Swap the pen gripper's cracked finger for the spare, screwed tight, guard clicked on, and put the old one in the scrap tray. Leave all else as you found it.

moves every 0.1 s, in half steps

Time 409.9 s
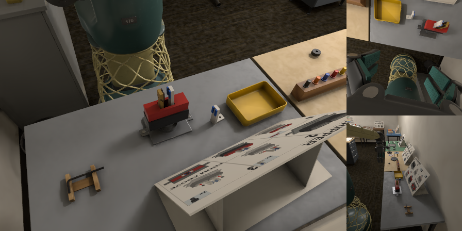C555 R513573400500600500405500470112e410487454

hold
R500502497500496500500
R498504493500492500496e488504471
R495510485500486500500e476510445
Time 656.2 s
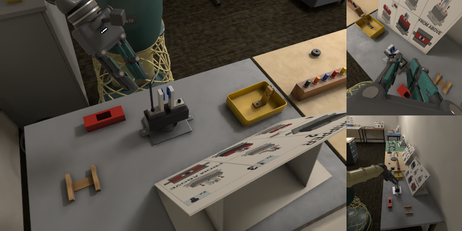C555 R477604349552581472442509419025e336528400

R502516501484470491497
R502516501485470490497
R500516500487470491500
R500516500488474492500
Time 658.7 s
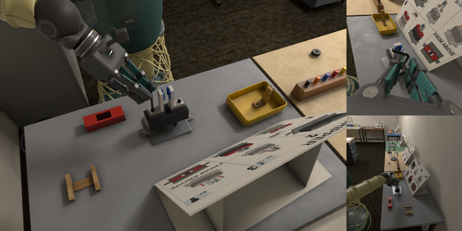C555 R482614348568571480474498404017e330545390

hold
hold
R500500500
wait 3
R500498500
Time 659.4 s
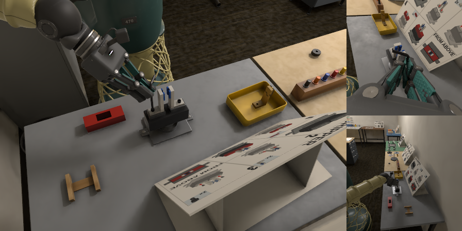C555 R482614348568571480474498404005e330545390

R500496500e498506496
R502494501
R502492501
R502488501
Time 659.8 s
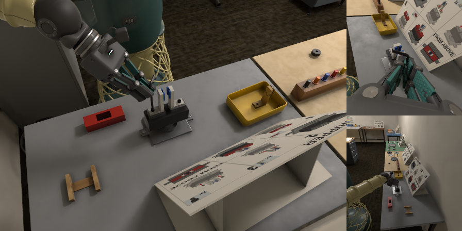C555 R482613348568571480474498404005e330545389

R502486501
R500488500
hold
hold
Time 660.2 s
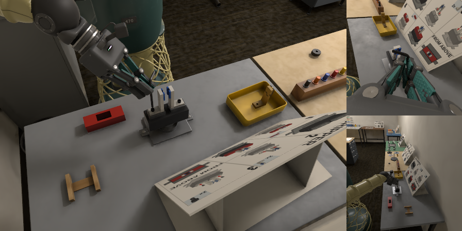C555 R482611348568571480474498404005e329545390

R502500501
hold
R500498500
R497498500502500501500
R494496498502502501500
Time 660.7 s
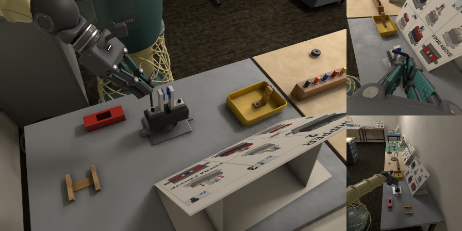C555 R482610348567571481474499404005e329545390

R491494495504504501500
R487492494506506500500
R482492493507506501500
R480492493507508501500
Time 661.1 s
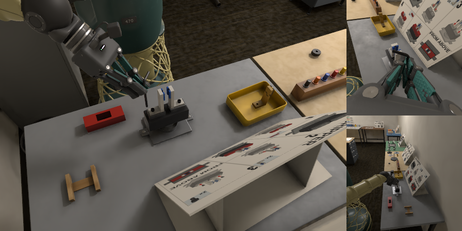C555 R478609346566572481469503405005e327546391

R481494492510510501500
R482496490513514500500
R482500487517516501500e493504502
R482504487519518503500e494504500
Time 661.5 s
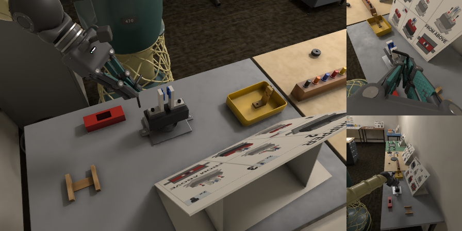C555 R474609344564575482459513410005e325546392

R482510484521522503500
R483510483524524502500
R486512483526524501500
R484514481524526502500
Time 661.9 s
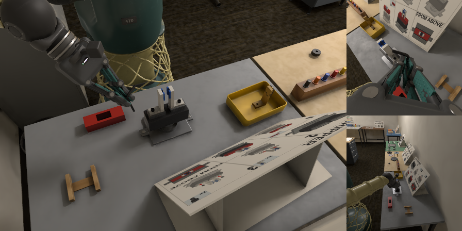C555 R470611341561578485446526420005e325546392

R484512481524526502500
R484510481524524502500
R484512481526524501500
R484512481527526502500
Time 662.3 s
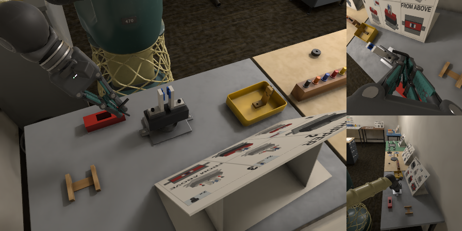C555 R466614336557581489431541440005e326545392

R483512483526526504500e505504494
R485510484524524502500e504504495
R485512484524524502500e505500497
R486510483524524502500
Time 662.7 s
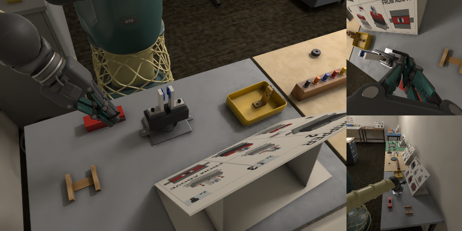C555 R463616333554584495421549463005e327545391

R486512483524524502500
R484512481526526501500
R483512483526526501500
R483512483524524502500
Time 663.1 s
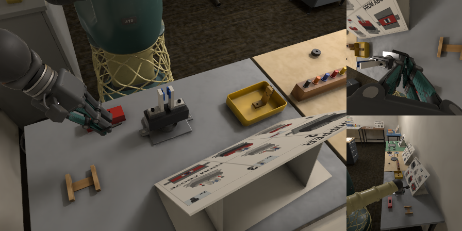C555 R459619329553585500416553485005e329545390

R486512483524524502500
R486510483524526502500
R484510481524526502500
R484512481526524501500e502510491
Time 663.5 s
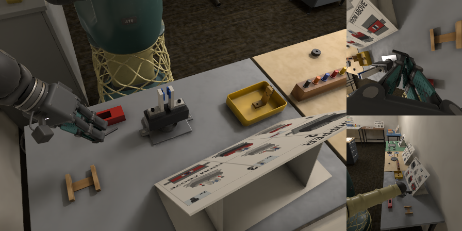C555 R456621325553585507415551514005e330545389

R484512481526524501500e501514490
R483514483524524502500e502510491
R485512484524524502500
R485510484524526502500
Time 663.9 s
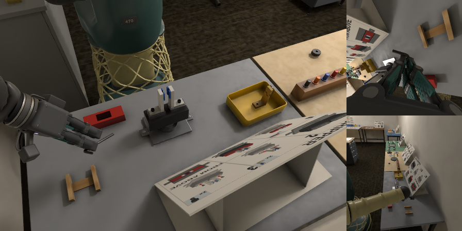C555 R452624321553584512419546536005e330547387

R486510483526526501500
R486510483526524501500
R484512481524524502500
R486512483524526502500
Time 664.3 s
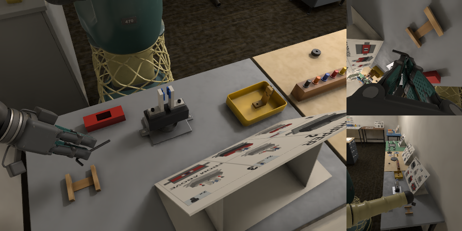C555 R448627317556581518429535561005e332548386

R486512483524526502500
R486512483526524501500
R484510481526524501500e501514490
R483510483526524501500e499514492
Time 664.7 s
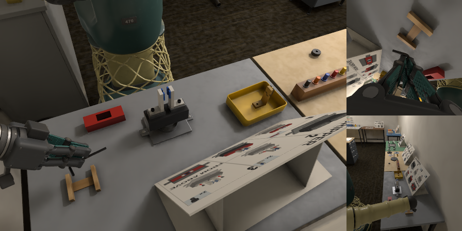C555 R445629313559577523442521579005e332550384

R483510483524526502500e501510493
R486512483524524502500
R489514485521522503500
R490516487517518501500
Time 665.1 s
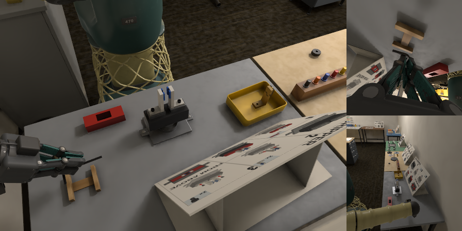C555 R442632309562574526457505590005e333552383

R492520491513514500500
R494522495510510501500
R497526497
R500526500
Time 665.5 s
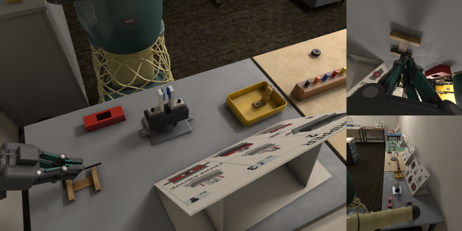C555 R441637308563573526462500592005e333554381

R502524501
R502520501
R502516501
R502512501
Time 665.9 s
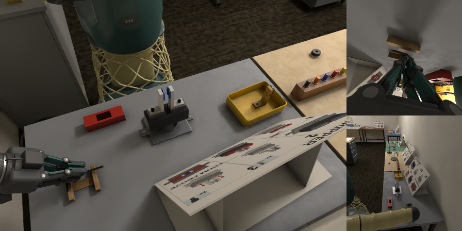C555 R441641308563573526462500592005e333556380

hold
hold
hold
R502502501
R502504501
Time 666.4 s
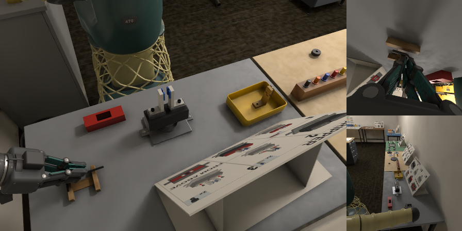C555 R441642308563573526462500592005e334556380

R500504500
R500504500
hold
R502502501
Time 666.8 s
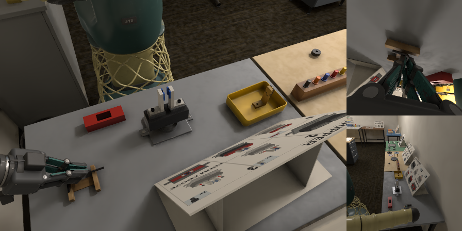C555 R441643308563573526462500592005e334557379

hold
hold
hold
R502500501500500500516
hold
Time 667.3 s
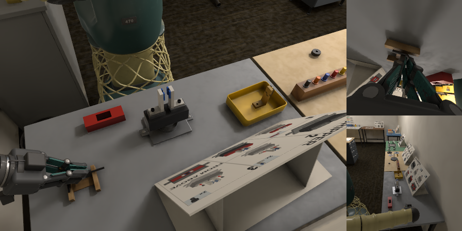C555 R441644308563573526462500592008e334557379

hold
hold
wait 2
R497496500e493508499
R496492499500500500503e492506501
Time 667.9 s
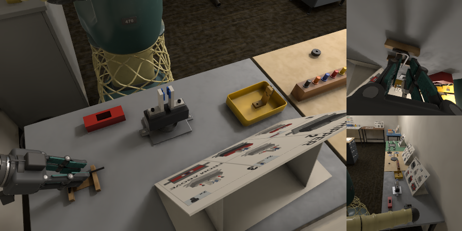C555 R441644308563573526462500592022e333557379

R491488498e495500503
R491486498
R490482497
R488480495500500500503
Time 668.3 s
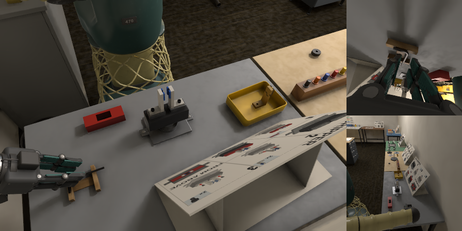C555 R439641308564573526462500592025e332557381

R490482497497496500500
R493482502494492500500
R498482506490486499500
R499484510488482498504
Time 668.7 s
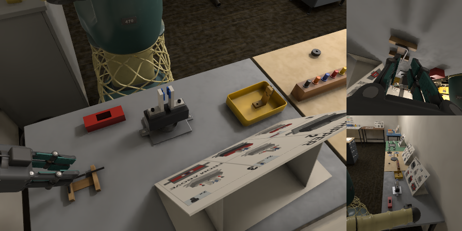C555 R437637308562574527457504590028e331555382

R501486514486476498500
R504486517482472500500
R506484518480470499500
R507484519480470499504
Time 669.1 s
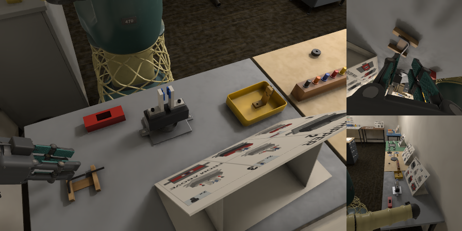C555 R437634310558576529442514580032e331554383

R506486518480472499500e496500502
R506486518480472499500
R506488518480470499500
R509486518480470499503
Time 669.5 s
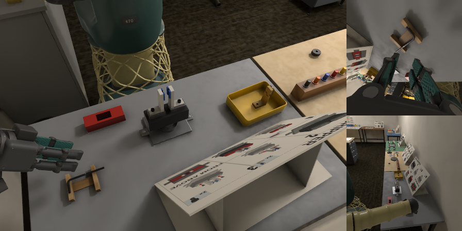C555 R438631315552580529425527560036e330553384

R509488518480472499500
R507488519482472500500
R504490520482470500500
R507492519480470499504
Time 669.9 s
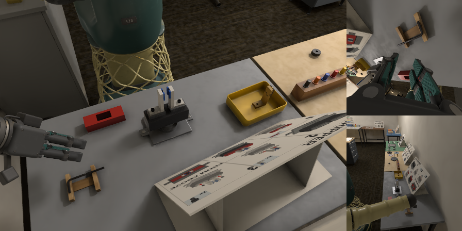C555 R440629318546584528414534538039e330552385

R509496521481472497500e492504503
R509498521480472499500e493504502
R507500519480470499500
R509498521480470499504
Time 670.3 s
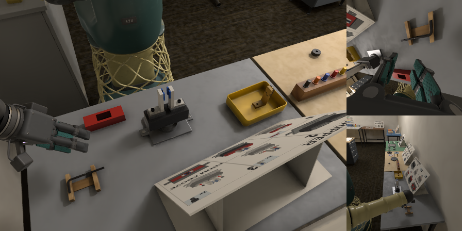C555 R441628323541588524409540513043e329552386

R509498521480472499500
R507498522480472499500
R507498522480470499500
R509496521480470499503
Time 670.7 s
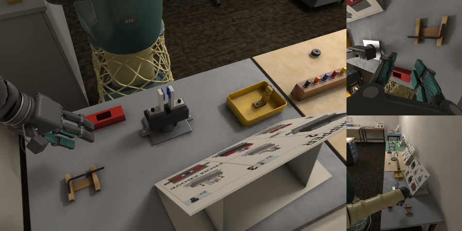C555 R443628327538591519410540486047e328551387

R509496521483470499500
R506498521484470500500e494506500
R506500518486470501500
R506502518487468502500
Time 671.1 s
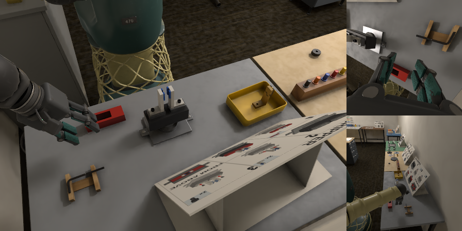C555 R444628331534593516416537461050e327551387

R507502519490466502500
R506502521492466503503
R504504517492466503500
R506504518492466503500e508504491
